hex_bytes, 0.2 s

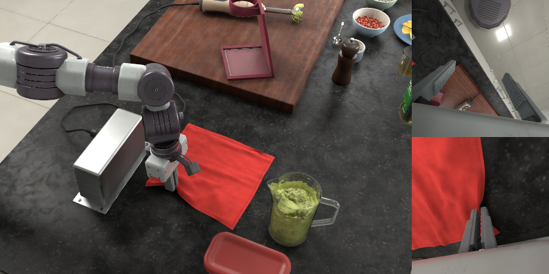R -55 1020 755, 8 100 -4, -45 0 -89, 6. L -359 708 1265, 0 100 0, -36 0 93, 104. Camera 1025, 2 74 67, 100 -2 0

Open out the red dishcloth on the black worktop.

8017FF7F5800800800EF18068037FD800800800000
